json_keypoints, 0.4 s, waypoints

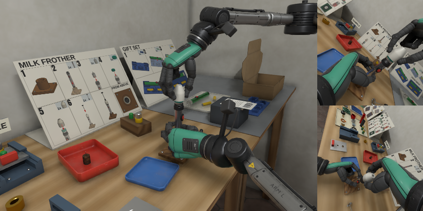R 530 33 188, 1 1 -100, 57 82 2, 24, tips 15 25 124, 24 63 126, 6 64 125, -10 43 56, -22 42 51. L 528 37 89, 63 -76 -17, -77 -64 0, 17, tips 15 -28 124, 24 -60 126, 6 -61 125, -10 -43 56, -22 -41 51. Base. Camera 196 570 383, 56 -75 -34, -81 -59 -2
{"right": {"points": [528.6, 31.0, 308.1, 517.4, 14.7, 187.7, 542.7, 50.7, 188.5], "thumb": [14.8, 24.7, 124.4], "index": [23.7, 63.4, 125.9], "middle": [6.5, 64.2, 125.4], "ring": [-10.1, 43.4, 55.8], "little": [-22.1, 42.1, 50.9]}, "left": {"points": [452.5, 127.9, 110.3, 514.1, 25.5, 89.3, 542.5, 49.2, 89.3], "thumb": [14.9, -28.5, 124.1], "index": [24.5, -60.0, 125.6], "middle": [6.1, -60.9, 124.9], "ring": [-10.3, -43.2, 55.7], "little": [-21.9, -41.4, 50.7]}, "base": [0.0, 0.0, 0.000]}

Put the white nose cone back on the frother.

{"right": {"points": [528.7, 30.9, 302.2, 522.0, 20.8, 182.0, 538.6, 44.4, 182.5], "thumb": [16.9, 43.6, 119.6], "index": [22.2, 51.8, 122.4], "middle": [6.3, 58.0, 123.1], "ring": [-10.2, 43.7, 55.5], "little": [-21.7, 42.1, 51.0]}, "left": {"points": [452.4, 127.9, 110.1, 520.0, 30.4, 89.2, 536.5, 44.2, 89.2], "thumb": [18.5, -47.5, 118.1], "index": [22.0, -47.6, 120.8], "middle": [5.6, -54.1, 122.0], "ring": [-10.7, -42.6, 56.1], "little": [-21.1, -40.6, 51.2]}}
